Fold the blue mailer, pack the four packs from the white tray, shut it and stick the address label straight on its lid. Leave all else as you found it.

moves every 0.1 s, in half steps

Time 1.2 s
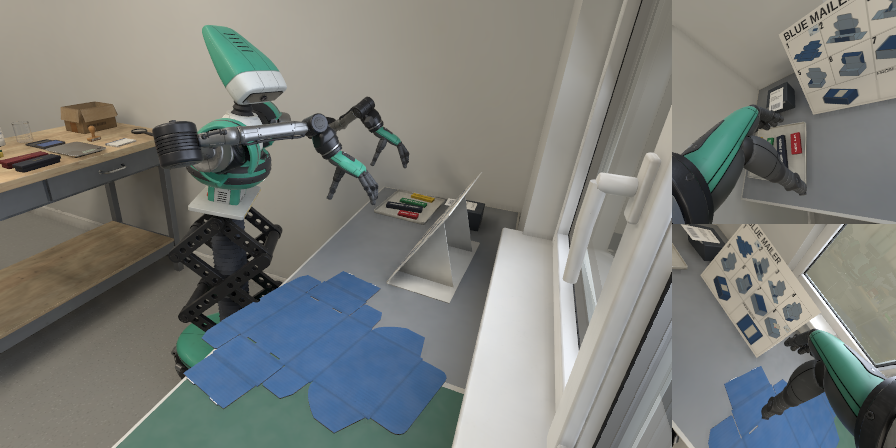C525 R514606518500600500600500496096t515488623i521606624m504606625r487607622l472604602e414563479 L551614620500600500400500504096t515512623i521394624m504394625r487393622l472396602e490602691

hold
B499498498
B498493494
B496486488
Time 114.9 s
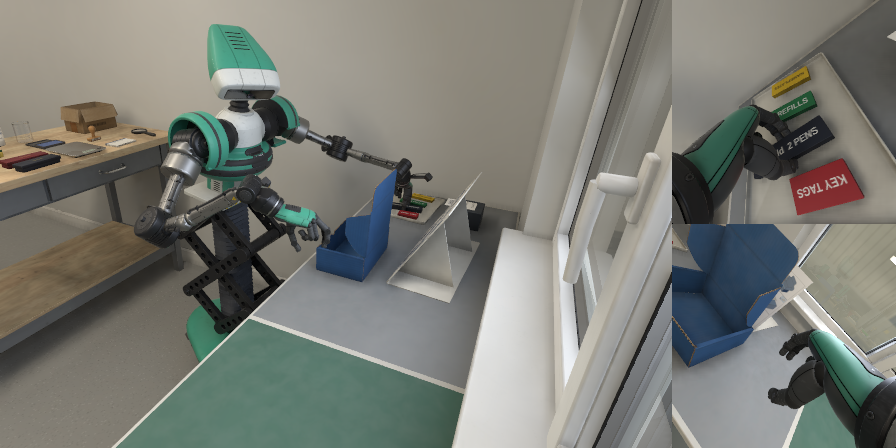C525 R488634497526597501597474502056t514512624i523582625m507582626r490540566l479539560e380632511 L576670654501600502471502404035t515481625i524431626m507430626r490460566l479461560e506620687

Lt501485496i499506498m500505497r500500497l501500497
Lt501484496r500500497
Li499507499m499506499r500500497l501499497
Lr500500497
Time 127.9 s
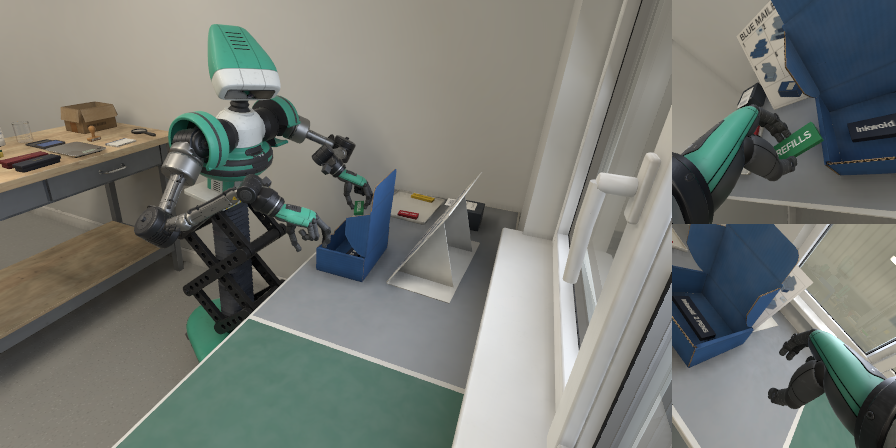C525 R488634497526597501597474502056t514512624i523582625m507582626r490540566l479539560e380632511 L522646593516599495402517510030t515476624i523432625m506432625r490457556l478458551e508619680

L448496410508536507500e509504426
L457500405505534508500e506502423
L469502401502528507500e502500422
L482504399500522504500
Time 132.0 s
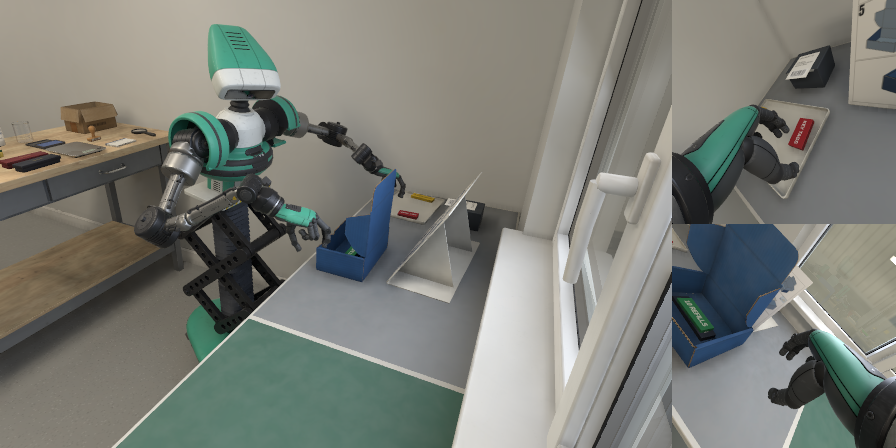C525 R488633497526597501597474502056t514512624i523582625m507582626r490540566l479539560e380632511 L561653636519598496411515458050t515486624i523421626m506421626r490459566l479461560e500610708

L568514586496468505500
L570512586497468507500
L570512586499468508500
L570512586501468509500
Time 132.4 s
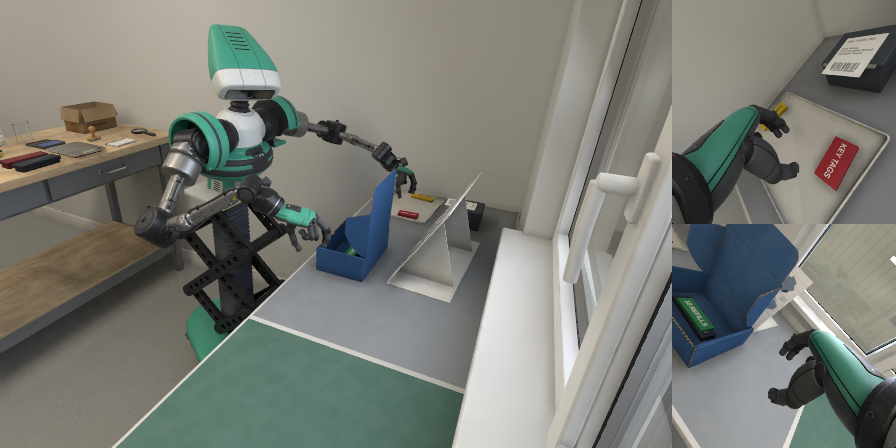C525 R488633497526597501597474502056t514512624i523582625m507582626r490540566l479539560e380632511 L577656655513599498423509437050t515486624i523421626m506421626r490459566l479461560e499608709

L570514586502468511500
L571512584502468511500
L570514582502470511500e526502460
L560528572503474510500e525502456
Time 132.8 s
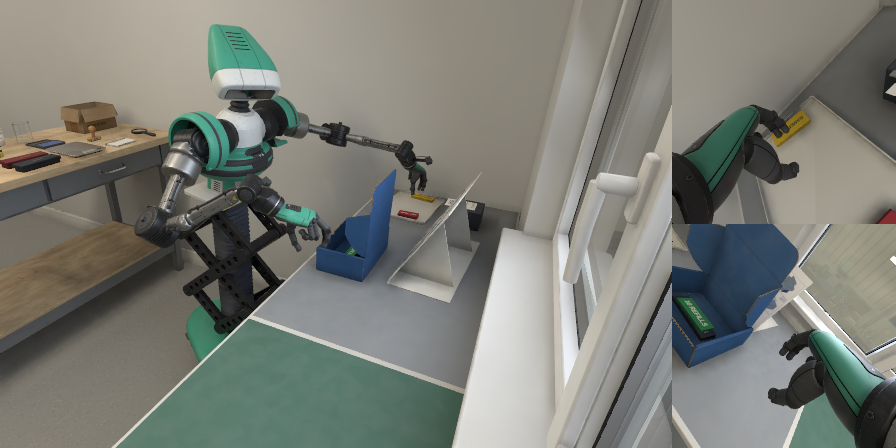C525 R488633497526597501597474502056t514512624i523582625m507582626r490540566l479539560e380632511 L590659671505600501437504423050t515486624i523421626m506421626r490459566l479461560e503609703

L547538556502478505500
L525528531502488501500
L507510509
hold
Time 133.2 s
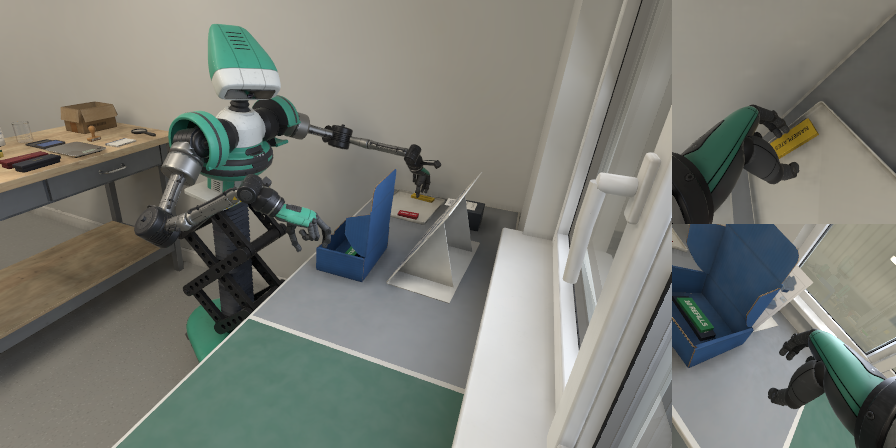C525 R488634497526597501597474502056t514512624i523582625m507582626r490540566l479539560e380632511 L597664679501600502445503417050t515486624i523421626m506421626r490459566l479461560e506610697

hold
hold
hold
L501514498500498500500t501497500i500501500m500502500
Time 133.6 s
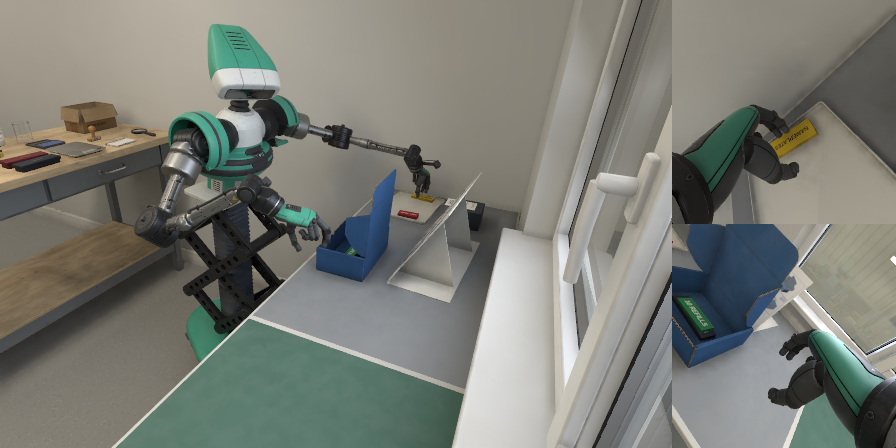C525 R488633497526597501597474502056t514512624i523582625m507582626r490540566l479539560e380632511 L597664679502600503445503417050t515486624i523421626m506421626r490459566l479461560e506610697

L501526496t501493499i500504499m500504499r500500499l500500499
L501524496500498500500t500498500i500501500m500502500r500501500l501500500
L500516496t500501500
L492510488i500499500r500500501
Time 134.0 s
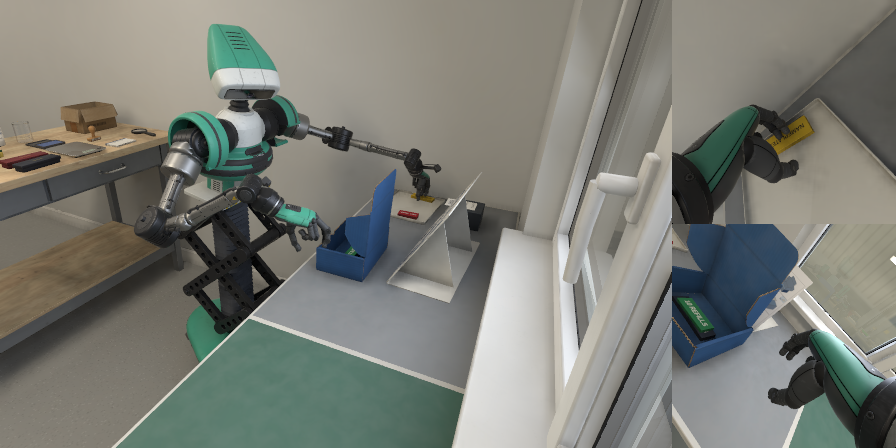C525 R488633497526597501597474502056t514512624i523582625m507582626r490540566l479539560e380632511 L597668678502600503446504416045t515483624i523423625m506423625r490460566l479461559e506612695

L485510477499500502500m501499500
L483510472
L483508472
L488496481m500503500
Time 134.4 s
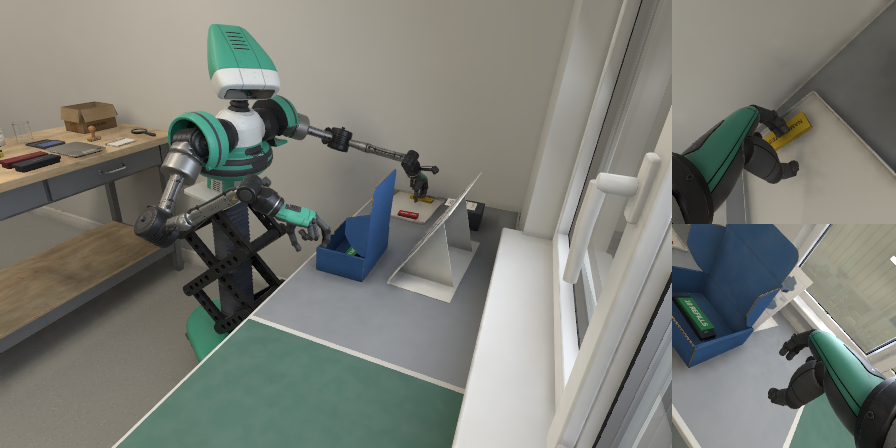C525 R488634497526597501597474502056t514512624i523582625m507582626r490540566l479539560e380632511 L593668673502600503446504416048t515484624i524422625m507421625r490460566l479461560e506613696

L498486495
L512480519
L521484536
L517492528
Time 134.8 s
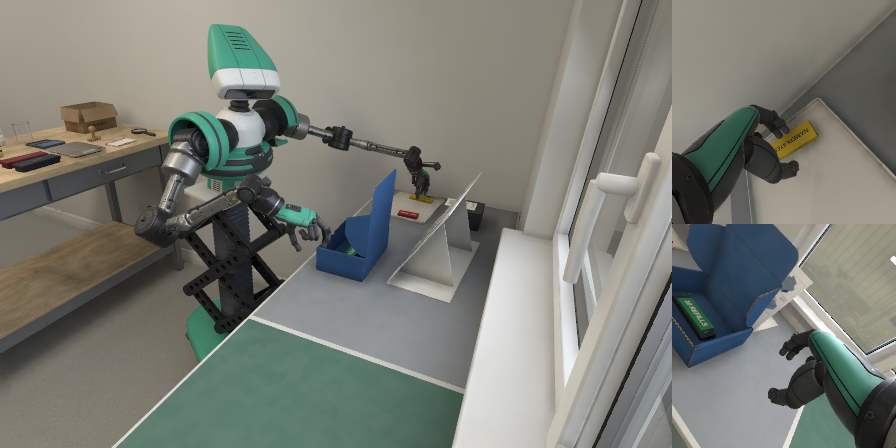C525 R488633497526597501597474502056t514512624i523582625m507582626r490540566l479539560e380632511 L596665677501600503446503416046t515484624i523423625m507423625r490460566l479461560e506612696

hold
hold
L498498499
L499498502m500499500
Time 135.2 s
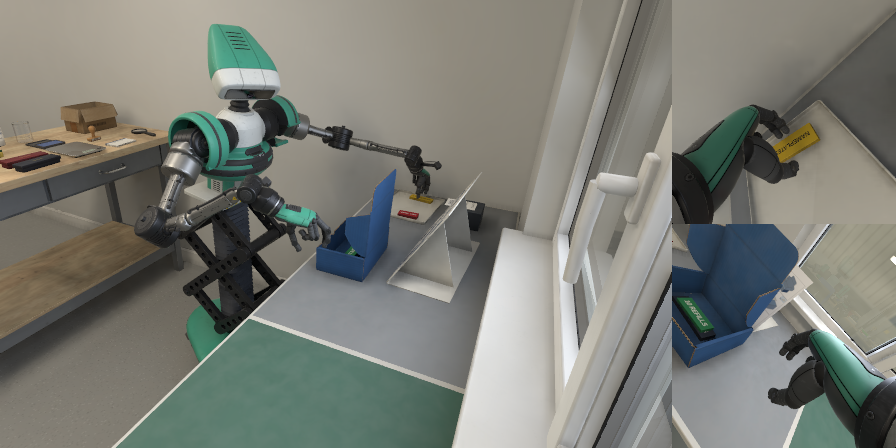C525 R488633497526597501597474502056t514512624i523582625m507582626r490540566l479539560e380632511 L596665678501600503446503416046t515484624i523423625m507423625r490460566l479461560e506611696

L507502511
L513504518500498500500
L510510512
L505518504
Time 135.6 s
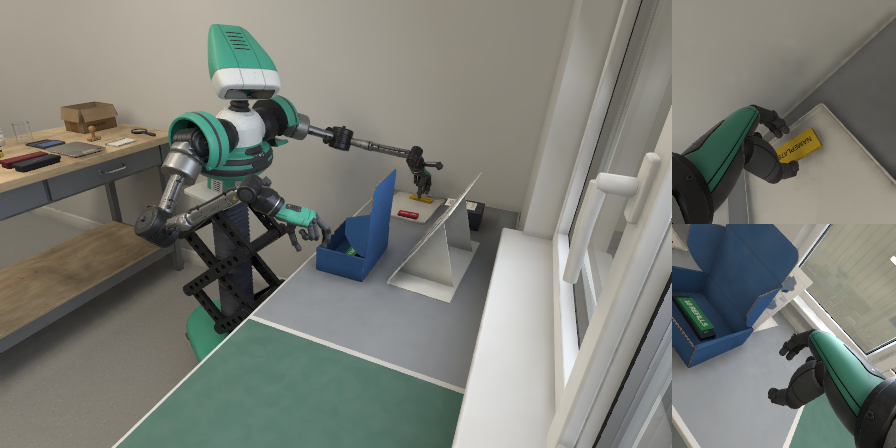C525 R488633497526597501597474502056t514512624i523582625m507582626r490540566l479539560e380632511 L598667680501600503447503415046t515484624i523423625m507422625r490460566l479461560e507611695

L500524500
L500526500
L500516500
hold
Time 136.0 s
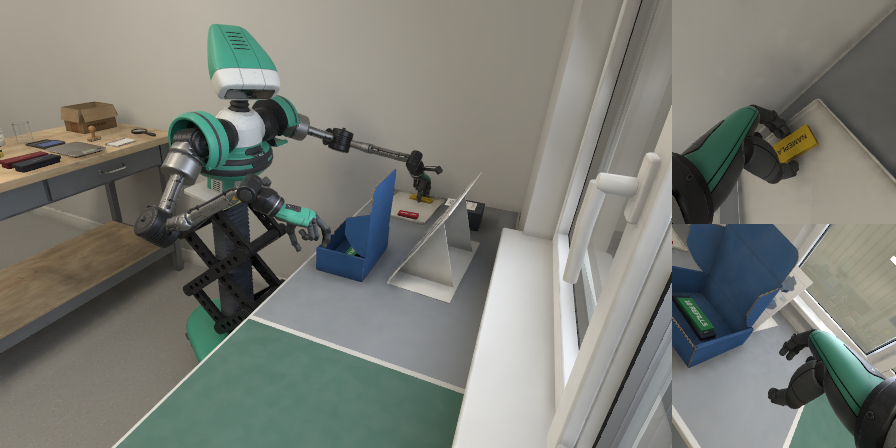C525 R488633497526597501597474502056t514512624i523582625m507582626r490540566l479539560e380632511 L598671680501600503447503415046t515483624i523423625m507422625r490460566l479461560e506613693

L499502502t500501500
hold
Lt500498500i500502500m500502500
Lt500492500i500508500m500508500
Lt500489500i500511500m500511500
Lt500492500i500507500m500507500
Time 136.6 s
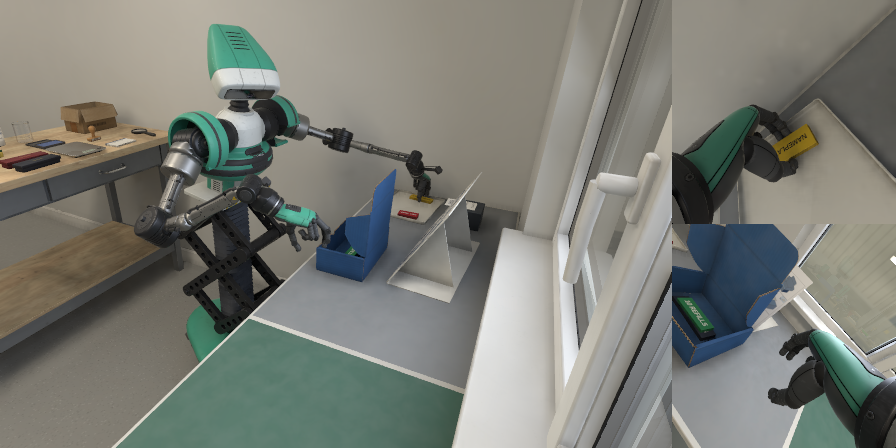C525 R488633497526597501597474502056t514512624i523582625m507582626r490540566l479539560e380632511 L598671680501600502447503416034t515479624i523430625m507430625r490460566l479461560e506613694

Lt500496500i500500499m499500500r500500499l500500499
Lt501491498i500501499m499501499r500500497l500500498
Lt501488497i499504499m500503498l500500497
Lm500504498r500500497
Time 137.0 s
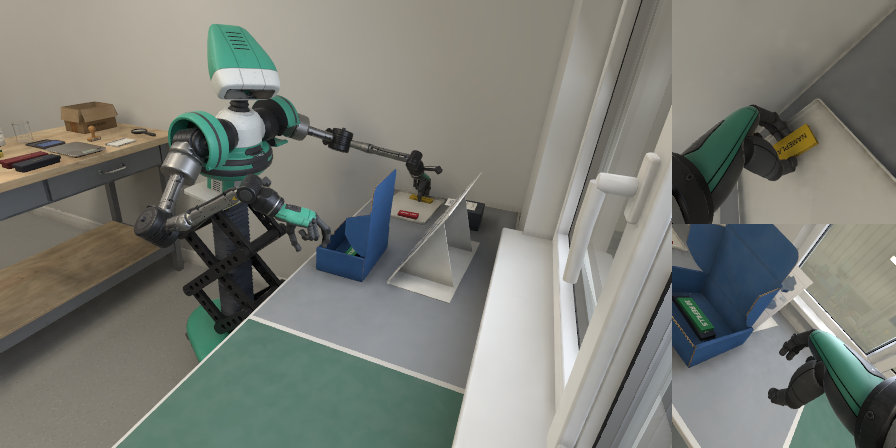C525 R488633497526597501597474502056t514512624i523582625m507582626r490540566l479539560e380632511 L598671680501600502447503415033t515477624i524430625m506430625r490460564l479461558e506613694

Lt500488498i499507499m500507498r500500497l501500497
Lr500500497
L499500502r500500497l501499498
L499488502r500500497l500500498
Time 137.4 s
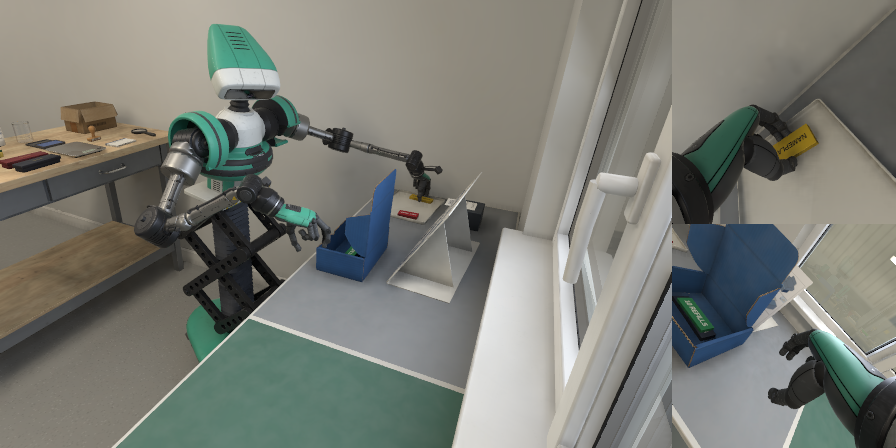C525 R488633497526597501597474502056t514512624i523582625m507582626r490540566l479539560e380632511 L598671680501600503447503415032t515477624i523430625m506430625r491460560l480460554e506613694

L497474497
L484456479500506496500r500499498l500499498e494482528
L466448459500514494500
L447458442500522494500
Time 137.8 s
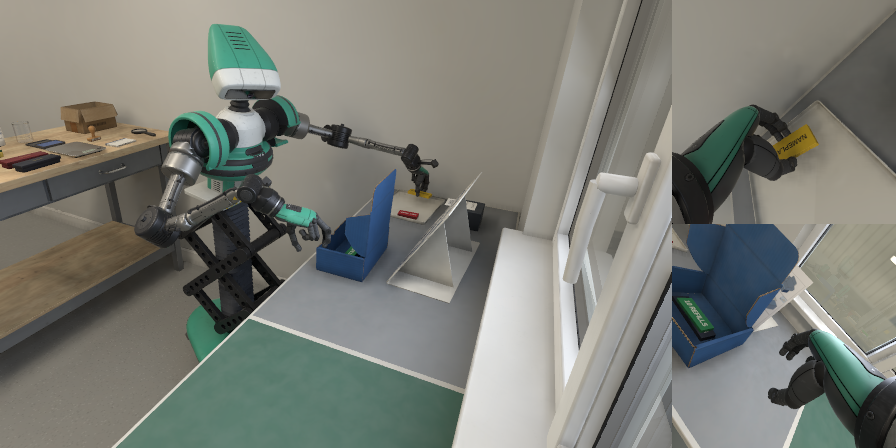C525 R488633497526597501597474502056t514512624i523582625m507582626r490540566l479539560e380632511 L594662674505600502441505419032t515477624i523430625m506430625r491459558l479460552e505610699

L435474424499530491500r499499499l500499499
L431482416498532489500
L429484416498532489500
L429484416499530491500m500505499r500499499l500499499
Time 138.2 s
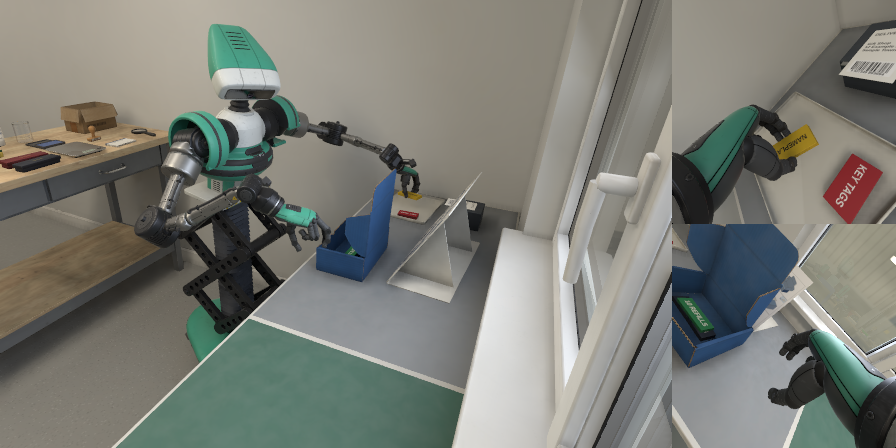C525 R488633497526597501597474502056t514512624i523582625m507582626r490540566l479539560e380632511 L579658657514599499425510435032t515477624i523430625m506430625r490459557l479459551e500609708

L429482416499530491500e492494514
L431482416501532492500
L432484414502532494500
L432484414503532497500
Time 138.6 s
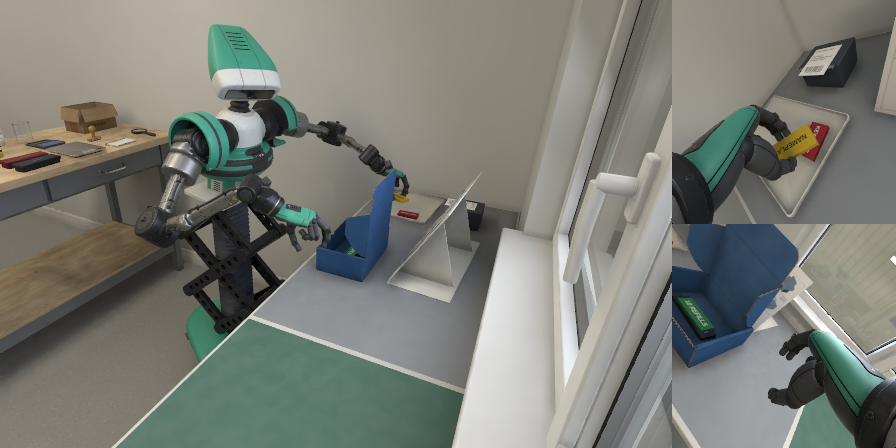C525 R488633497526597501597474502056t514512624i523582625m507582626r490540566l479539560e380632511 L564654639519598497413515454032t515477624i523430625m506430625r490458556l478458551e499610709

L431484416503532497500
L431484416503532497500
L432484414505530498500e517512466
L432482414505530498500
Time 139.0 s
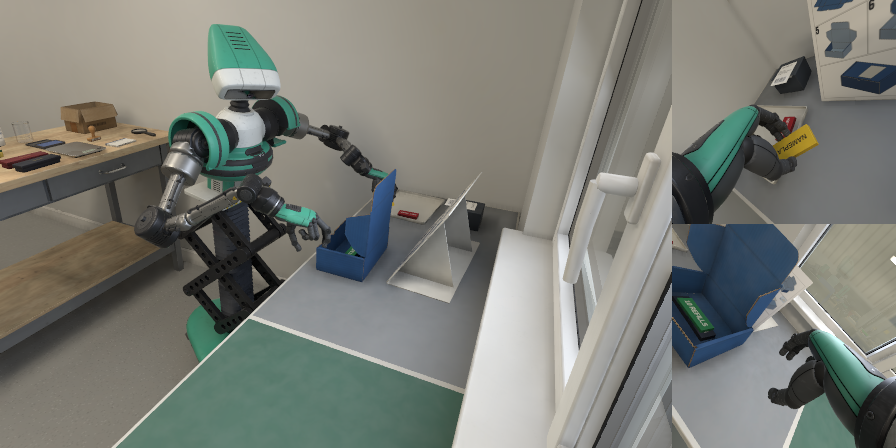C525 R488633497526597501597474502056t514512624i523582625m507582626r490540566l479539560e380632511 L549650621521598495405519476032t514477624i523430625m506430625r490458556l478458551e501613703

L433482417503530497500
L430486418505532498500
L430486420504532500500
L426486423505530504500e519512443
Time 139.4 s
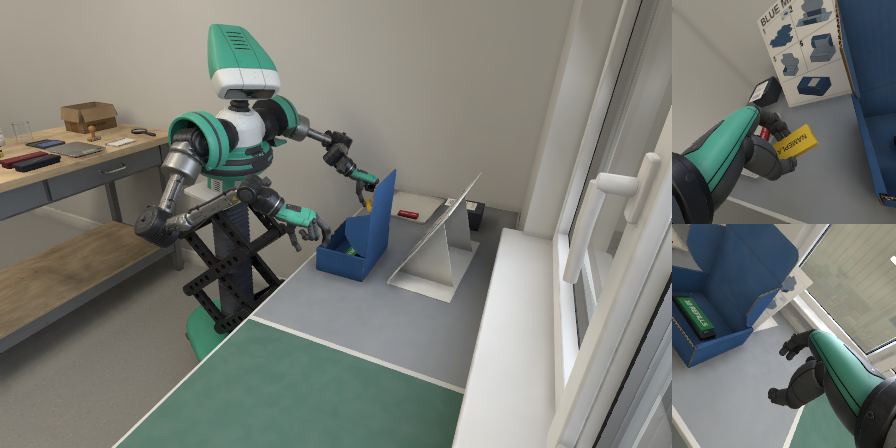C525 R488634497526597501597474502056t514512624i523582625m507582626r490540566l479539560e380632511 L534647603521598494402521499032t514477624i523430625m506430625r490458556l478458551e505617693

L421490425508530507500e520510437
L426492423508532507500e516512429
L433494417507532509500e513510426
L444496410505530508500e511508419
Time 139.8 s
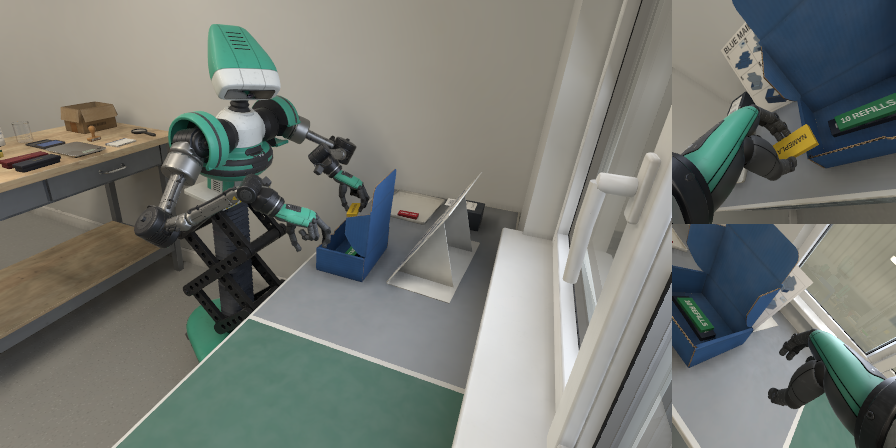C525 R488633497526597501597474502056t514512624i523582625m507582626r490540566l479539560e380632511 L518645586514599496404515522032t514477624i523430625m506430625r490458556l478458551e508620678

L456496402504530506500e506504415
L468502398504526506500e502502415
L481502399502520505500e498496414
L496508398500512504500
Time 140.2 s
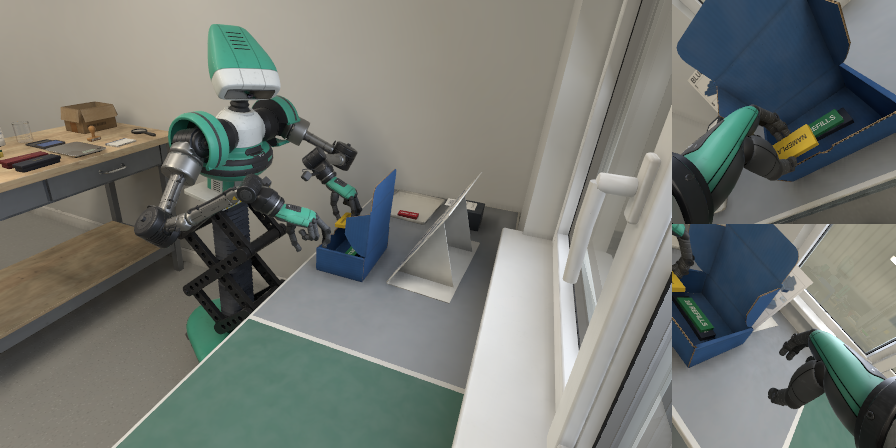C525 R488633497526597501597474502056t514512624i523582625m507582626r490540566l479539560e380632511 L511646567510599497408510538032t515477624i523430625m507430625r490458556l478458551e509620659

L513514402
L535540430t502488497m500506498r500499499
L548566463
L539566487
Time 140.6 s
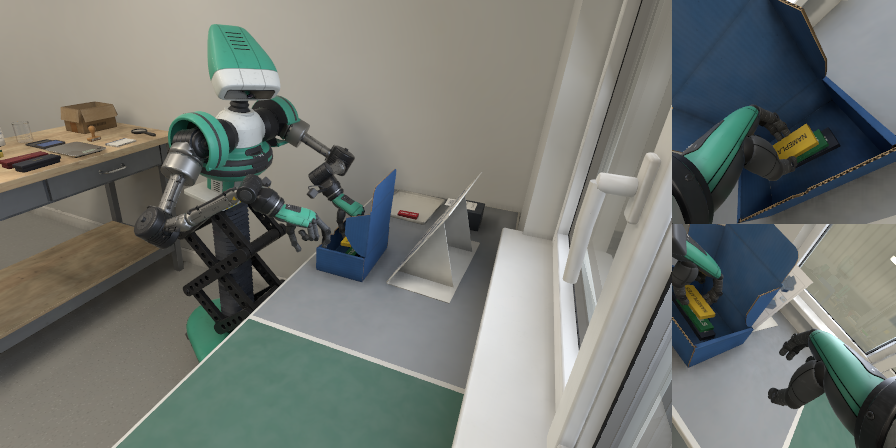C525 R488634497526597501597474502056t514512624i523582625m507582626r490540566l479539560e380632511 L518656551509600498409509540032t515477624i523430625m507430625r490457556l478458550e506621647

L520550497e495512509
L506538502e497508507
L501528503
L501516503
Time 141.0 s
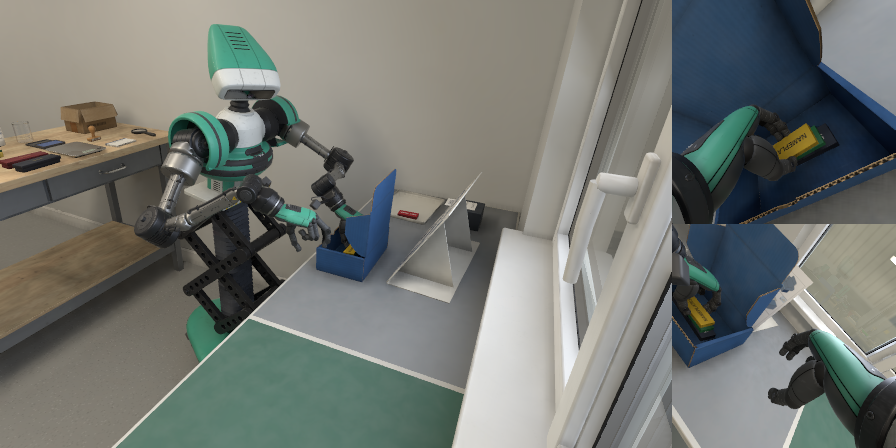C525 R488633497526597501597474502056t514512624i523582625m507582626r490540566l479539560e380632511 L519663551509600497409509540032t515477624i523430625m507430625r490457555l478458550e505623648

L502504501
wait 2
Lt500494499i500503499m500503499
L502500501t501500500i500501500m500501500
L502498501t500501500i500499500m500499500
L499490502t500501500i500498500m500498500
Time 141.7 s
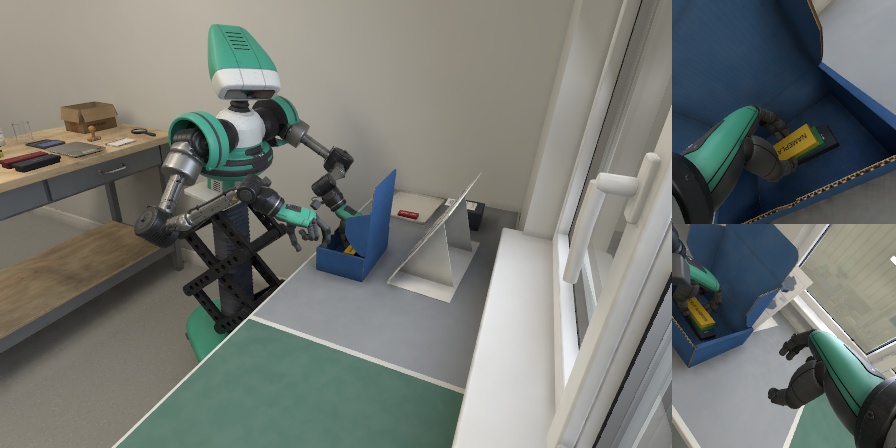C525 R488634497526597501597474502056t514512624i523582625m507582626r490540566l479539560e380632511 L519663551509600496409509540035t515479624i523429625m507429625r490457555l478458550e505623648

L487456506t500501500i500497500m500497500
L474422514t500502500i500497500m500497500
L462418533t500508500i500492500m500492500r500501504l500502503
L461438554t500508500i500492500m500492500l500501503e514484531
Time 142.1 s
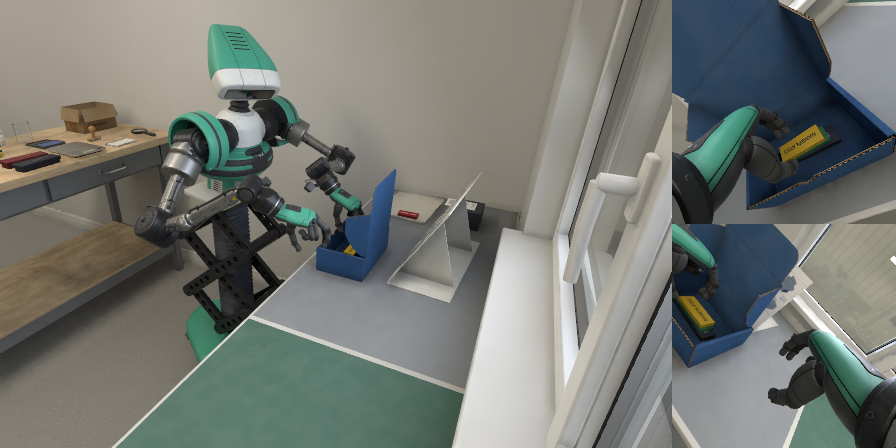C525 R488633497526597501597474502056t514512624i523582625m507582626r490540566l479539560e380632511 L513649556509599496409510540046t515484624i524423625m507423625r490458558l478459552e507621649

L470462579r500502506l501502506e515492557
L486480595501496498500r500501503l500501503e512500577
L505494594501482498500e505506572
L522498583499470497500r500500502l500500502e500504556
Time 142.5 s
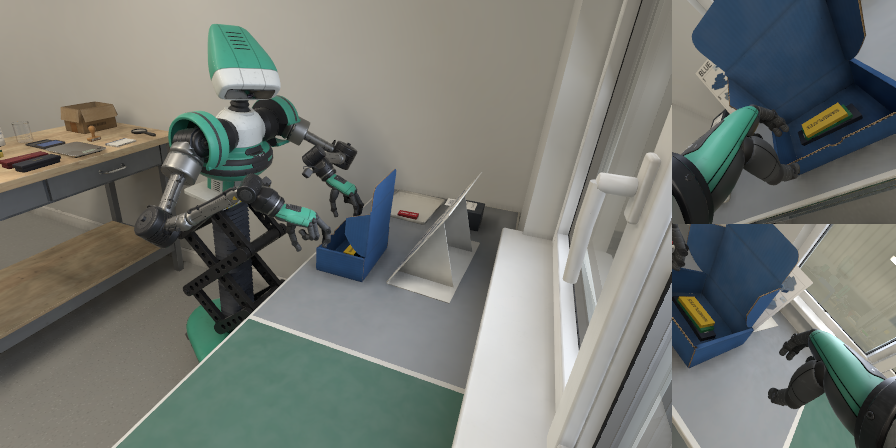C525 R488633497526597501597474502056t514512624i523582625m507582626r490540566l479539560e380632511 L512645575511599495406512532054t515487624i524419625m507419625r490459562l478460556e509620663

L529502577497464497500e499504549
L530502573497462497500r500500502e496504545
L535500571495462496500r500500502l500500502e495502543
L540502569495462496500e495500543
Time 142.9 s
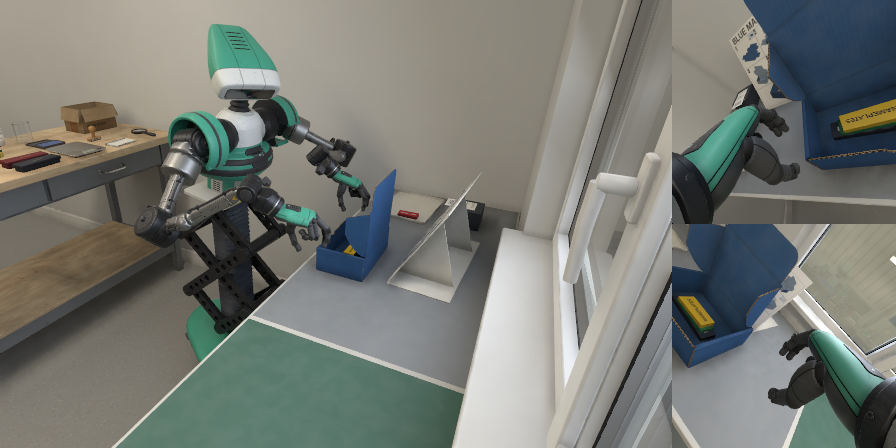C525 R488633497526597501597474502056t514512624i523582625m507582626r490540566l479539560e380632511 L520645590515599495401515505054t515487624i524419625m507419625r490459565l478460559e508621674

L549506563495462496500r500500502
L556506555493462495500l501500501
L557506553493462495500
L557506552493464495500
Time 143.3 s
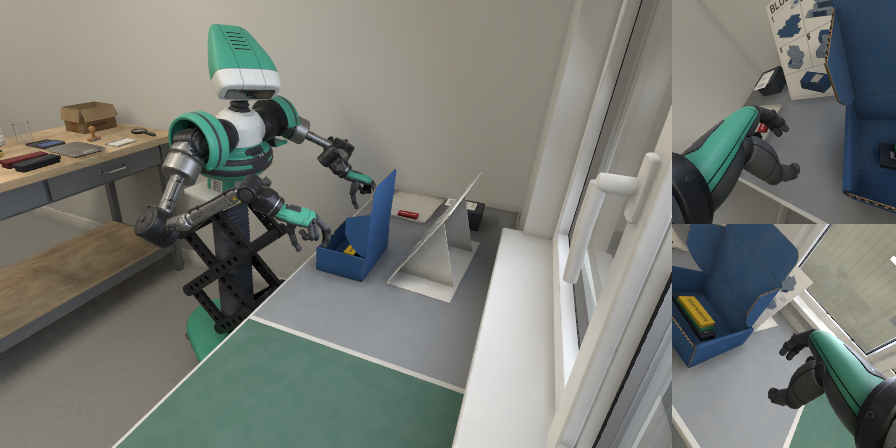C525 R488633497526597501597474502056t514512624i523582625m507582626r490540566l479539560e380632511 L532646602519598495404517476054t515487624i524419625m507419625r490459566l479461560e507621681

L559510552494464498500
L561512549496464500500e497496518
L563516547495462502500e500494511
L564516546494462504500
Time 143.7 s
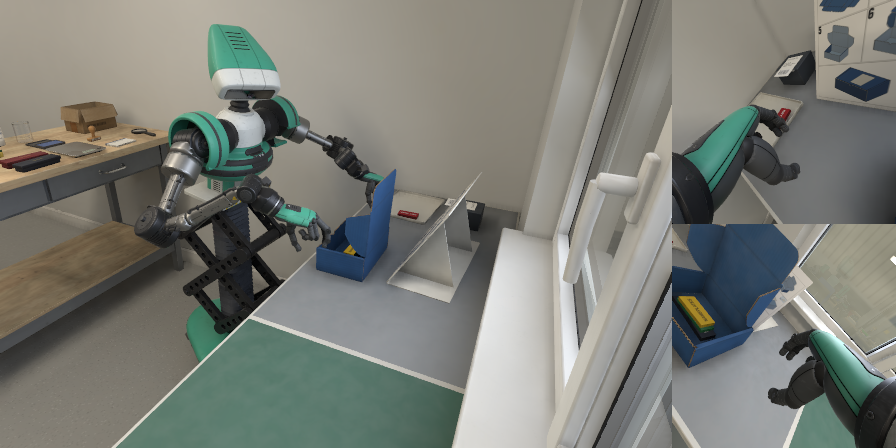C525 R488633497526597501597474502056t514512624i523582625m507582626r490540566l479539560e380632511 L546650612519598496415515450054t515487624i524419625m507419625r490459566l479461560e506621686

L564518546496464505500
L562516545496464505500
L562516545496464505500
L563516543498464506500
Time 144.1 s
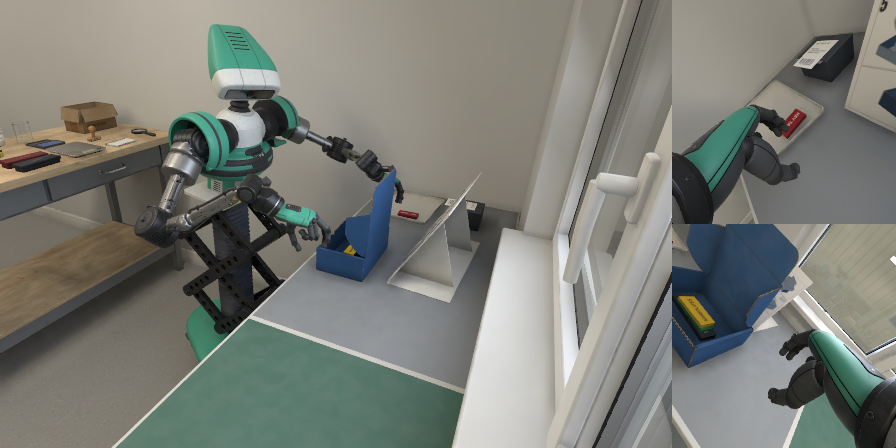C525 R488633497526597501597474502056t514512624i523582625m507582626r490540566l479539560e380632511 L559654622515599498431509429054t515487624i524419625m507419625r490459566l479461560e506621685

L564516541499464508500
L562516540500464511500
L561516542501466513500e515486467
L559518542501468513500e516482463
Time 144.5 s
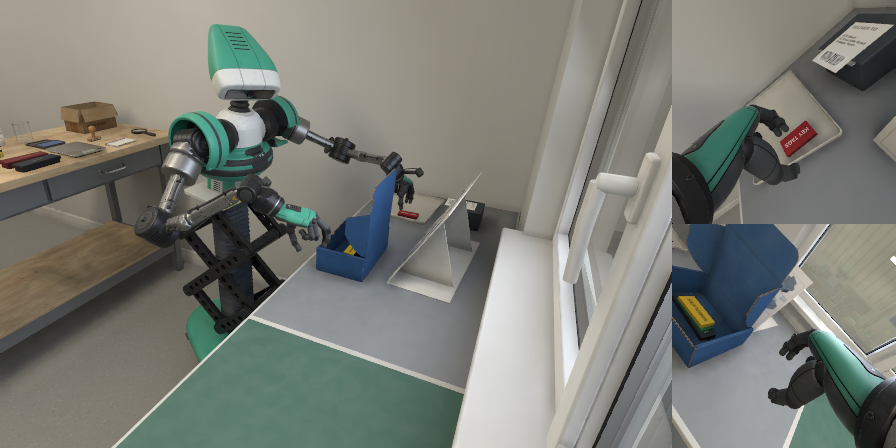C525 R488633497526597501597474502056t514512624i523582625m507582626r490540566l479539560e380632511 L573658631506600501451504413054t515487624i524419625m507419625r490459566l479461560e508620679

L551528534503472510500
L539540527502476507500
L520530514
L507510505500496500500
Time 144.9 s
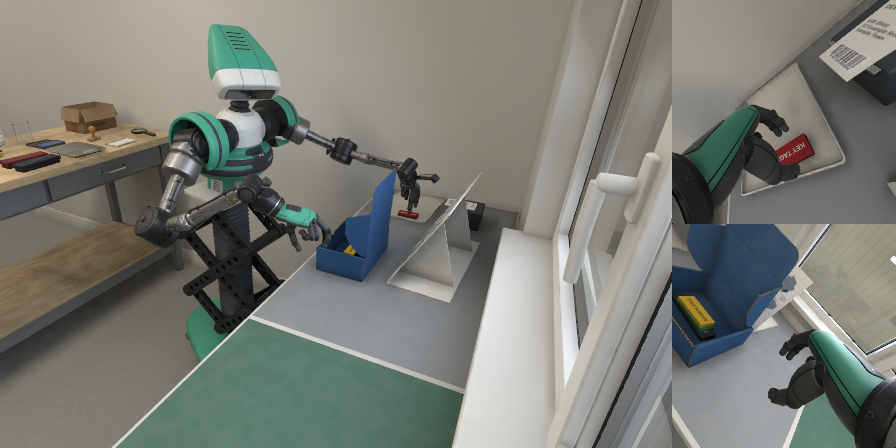C525 R488634497526597501597474502056t514512624i523582625m507582626r490540566l479539560e380632511 L580664636501600503463503407054t515487624i524419625m507419625r490459566l479461560e510619672

hold
hold
L504512500
L509526499
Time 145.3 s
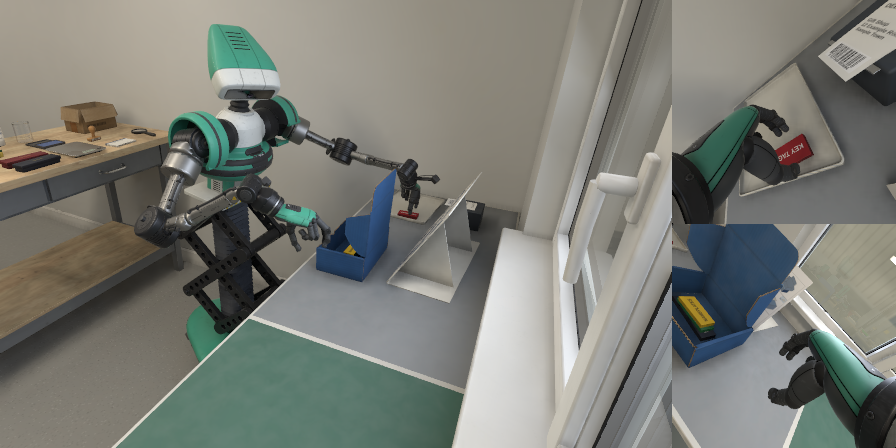C525 R488633497526597501597474502056t514512624i523582625m507582626r490540566l479539560e380632511 L580666636501600503464503407054t515487624i524419625m507419625r490459566l479461560e510619671

L505532498
L501528498
L500518500
hold
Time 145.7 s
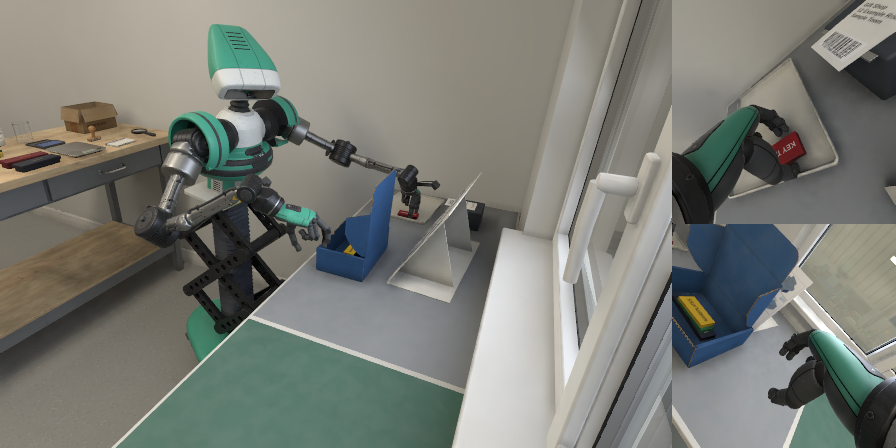C525 R488633497526597501597474502056t514512624i523582625m507582626r490540566l479539560e380632511 L581670636501600503464503407053t515487624i524419625m507419625r490459566l479461560e509620670

hold
hold
Lt499498500i500503500m499503500
Lt500492500i500508500m499509500
Lt500488500i500512500m500512500
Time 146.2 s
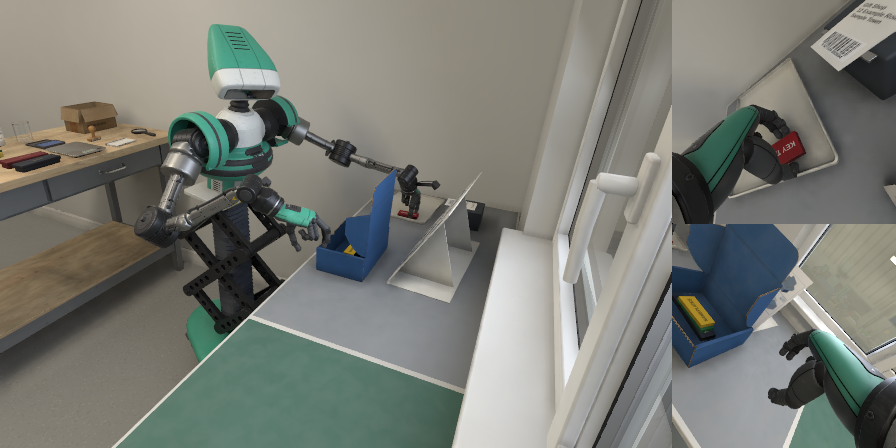C525 R488633497526597501597474502056t514512624i523582625m507582626r490540566l479539560e380632511 L581670635501600502463503407044t515484624i524425625m506425625r490459566l479461560e509620670

Li500512500m500512500
Lt500490500i500505500m500505500
Lt500498500i500500499m500501499
L499504502t501493499i499502499m500503498r500500498l500500498
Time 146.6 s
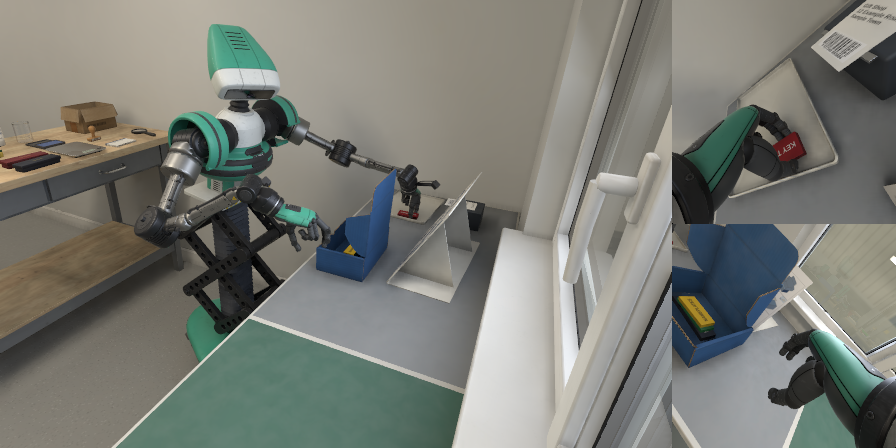C525 R488633497526597501597474502056t514512624i523582625m507582626r490540566l479539560e380632511 L581670635501600502463503407037t515481625i524429625m506429626r490459566l479461560e509620670

Lt501487497i499505498m500506497r500500497
Ll501500497
Lt501486497i500507499m500507498r500500497
Lr500500497l501500498
Ll500500498
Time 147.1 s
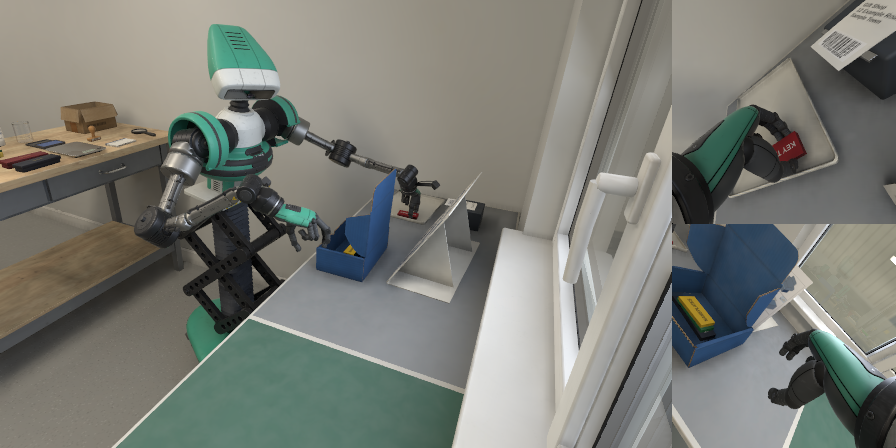C525 R488633497526597501597474502056t514512624i523582625m507582626r490540566l479539560e380632511 L581670635501600502463503407036t515481624i524430625m507430625r491459561l480460556e509620670

L499500502r500500497l500500498
L499490502
L497474501r499500497l500500498
L485454490500508496500
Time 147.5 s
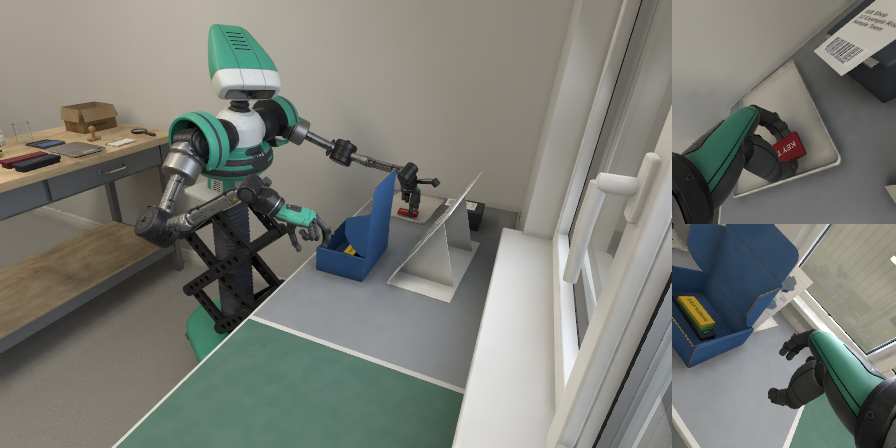C525 R488634497526597501597474502056t514512624i523582625m507582626r490540566l479539560e380632511 L580667635501600503463503407036t515480624i524430625m507430625r490460558l479460553e509620670

L467444479500518494500r500499498l500499498
L452454469499528491500e494500545
L442470461499534487500e489504547
L435480458499536487500r499499499l500499499e486508544
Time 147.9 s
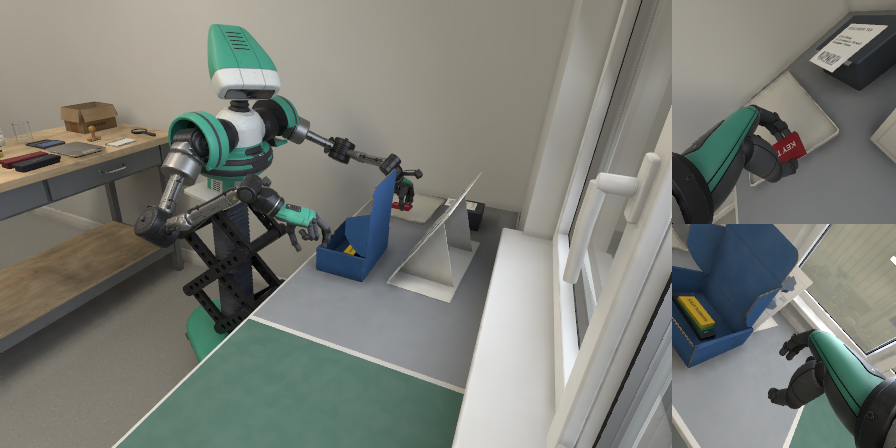C525 R488633497526597501597474502056t514512624i523582625m507582626r490540566l479539560e380632511 L570658628511599500444506417036t515480624i524430625m507430625r490459557l479459552e508620679

L433480458499536487500e488508536
L433480458502536490500e492504527
L433480456503538493500r500499499
L434476454504538495500
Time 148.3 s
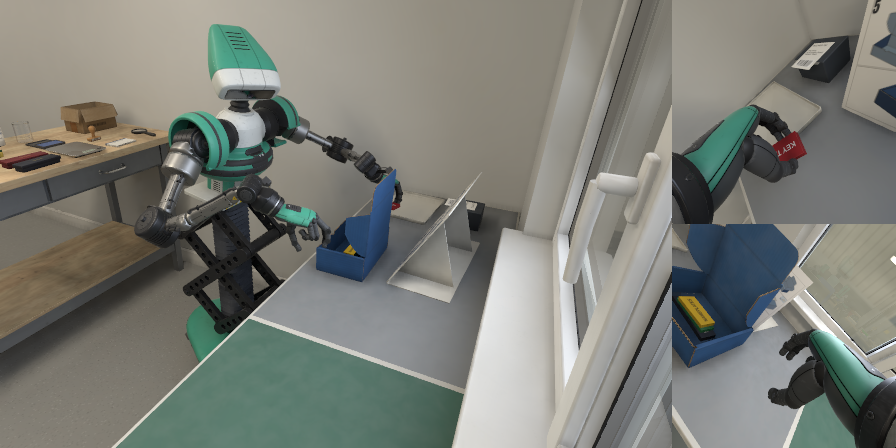C525 R488633497526597501597474502056t514512624i523582625m507582626r490540566l479539560e380632511 L556653619518598497424512436036t515480624i524430625m507430625r490458556l478458551e506621686

L431478455506538496500
L431476455506538496500
L432478453505538498500
L435480452505538498500e505494491
